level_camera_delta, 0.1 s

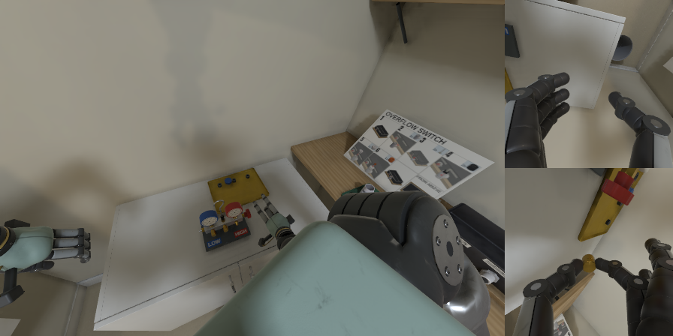R 80 637 360, -17 52 84, -65 -70 30, 13, tips 0 -16 144, 23 78 145, 0 15 146, -23 78 145. L -450 439 128, -9 98 17, -88 0 -48, 52, tips 0 36 145, 23 -34 147, 0 -34 147, -23 -34 147. Base. Head -40 46. Camera 757, 0 72 70, 100 0 0

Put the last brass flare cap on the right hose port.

R477508452521488496487t500514494m500479490 L500500500500500500501t500500500i500500500m500500500r500500500 B500500500 E501500
